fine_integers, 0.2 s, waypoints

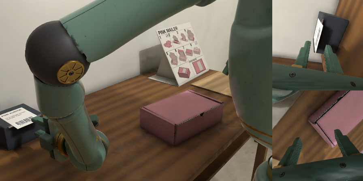R 280 -67 164, 15 40 -91, 16 89 42, 70. L 397 526 82, 93 35 -8, -8 -4 -100, 30. Base. Camera -317 619 463, 81 -44 -38, -48 -88 0
28047,-6687,16415,2930,29498,6365,6992,39659,52577,8155,-14345,9820,-9113,3033,0,0,0

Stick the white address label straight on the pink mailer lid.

28057,-6705,16403,2930,29499,6368,6992,40023,52702,8097,-14342,9781,-9053,3033,0,-4,1
